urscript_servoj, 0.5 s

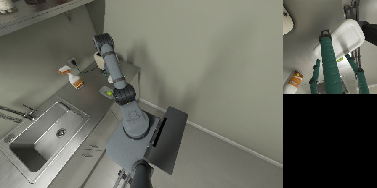R joints 36 0 49 93 -8 41 18, 530 -335 106, 4 1 -100, -92 -38 -4, 114. Torso joints 937. Base. Camera -27 108 847, 25 -47 -84, -88 -47 0
servoj([0.6358, -0.0013, 0.8617, 1.6257, -0.1351, 0.7231, 0.3166])
rq_move(29)
set_torso([0.937])
set_base([0.000, 0.000, 0.0000])

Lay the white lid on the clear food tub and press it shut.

servoj([0.4990, 0.0542, 0.7681, 1.8713, -0.0580, 0.5281, 0.7535])
rq_move(52)
